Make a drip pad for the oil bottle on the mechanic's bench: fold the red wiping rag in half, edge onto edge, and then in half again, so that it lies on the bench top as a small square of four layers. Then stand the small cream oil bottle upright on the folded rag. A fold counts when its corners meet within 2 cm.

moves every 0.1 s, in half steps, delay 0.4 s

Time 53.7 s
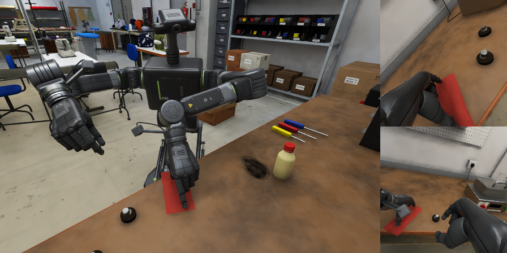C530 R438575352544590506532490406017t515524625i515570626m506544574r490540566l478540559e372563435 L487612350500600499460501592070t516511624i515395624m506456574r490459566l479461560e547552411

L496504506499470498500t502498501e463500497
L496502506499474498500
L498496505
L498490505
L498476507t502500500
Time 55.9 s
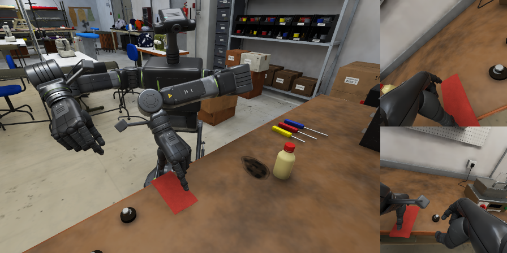C530 R438575352544590506532490406017t515524625i515570626m506544574r490540566l478540559e372563435 L483604354501600499431501572071t515512623i515395624m506456574r490459566l479461560e535548411

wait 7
Li502500500m500500506
Li505499500m499493526
Lt500501500i507499500m499467545
Li507499500m500444542
Lm501450523
Lm501467505
Lm501486500
hold
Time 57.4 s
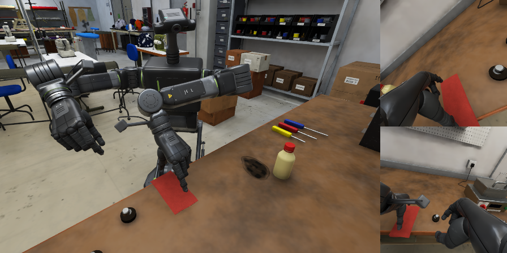C530 R438575352544590506532490406017t515524625i515570626m506544574r490540566l478540559e372563435 L483604354501600499431501572080t515512623i521395624m505439613r490459566l479461560e535548411

L500498504498502501500t500496501i500508501m500505500
L495498510494508500500t500491501i500513501m500512499
L487498518487514500500t500487501i500515501m500511500
L480498527483522500500t499486500i500512500m500511500
L475500535478528500500t499488500i500512500m500512500e517490504
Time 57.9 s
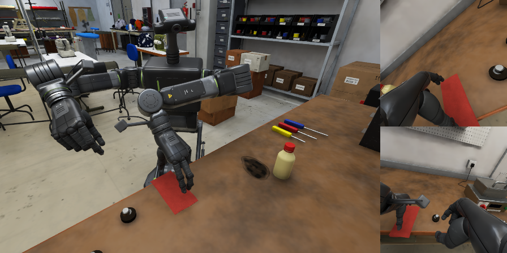C530 R438575352544590506532490406017t515524625i515570626m506544574r490540566l478540559e372563435 L483604354501600499431501572096t515512623i524395624m506394626r490459566l479461560e535548411

L472502540477530500500t500488500i500505500m500512500e517486506
L472502538475532501500t500493500i500505500m500505500
L476500533475532501500t500495500m500504500
L481508529474528499500i500503500m500501500l500500499
L484518525471520496500t500501500i500501500l500500499
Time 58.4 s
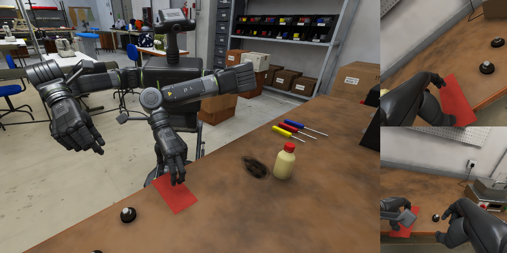C530 R438575352544590506532490406017t515524625i515570626m506544574r490540566l478540559e372563435 L478604360500599483447514583061t515492624i524417625m506415625r490459566l479461560e539545412

L487528522467510491500t501500500m500501500l499500500
L494532517464504490500t500499500l500500501e456516491
L498532511462502489500t500499500
L501528508461502487500
L503524507463502486500
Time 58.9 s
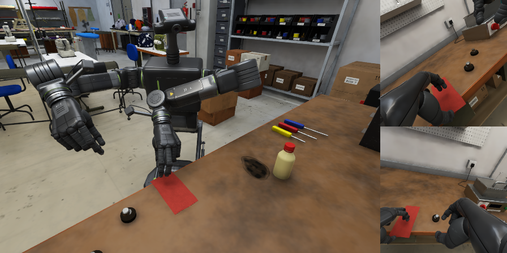C530 R438575352544590506532490406017t515524625i515570626m506544574r490540566l478540559e372563435 L472608366497592460465537586054t515488624i524420625m506418625r490459566l479461559e539546412

L504518505468500489500e462540491
L504512500475500490500e484540491
R503498501e505506496 L508508493485498495500e502538493
L513506484e513526495
L516504479497500499500e524520495
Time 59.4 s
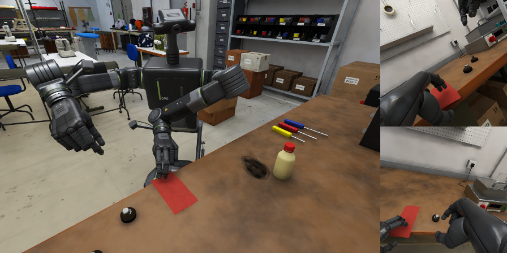C530 R438575352544590506532490406017t515524625i515570626m506544574r490540566l478540559e372563435 L472614367505574433472565570053t515487624i524420625m506419625r490459566l479461560e528552409

L514498482e525512497
L511498489500500500500
hold
hold
hold
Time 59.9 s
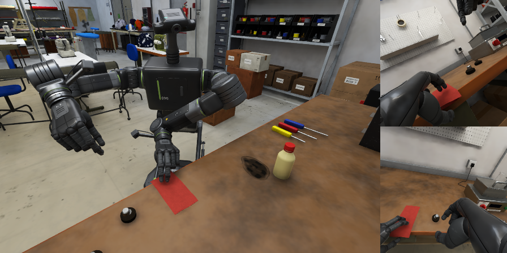C530 R438575351544590506532490406017t515524625i515570626m506544574r490540566l478540559e372564435 L475615363507569428474571566053t515487624i524420625m506419625r490459566l479461560e531559408

L500496504t500496500i500504500m500504500
L498494507t500495500i500505500m500505500
L499492509t500495500i500505500m500505500
L498492507t500496500i500505500m500505500
L500494506t500496500i500505500m500505500
L500494506t500496500i500505500m500505500
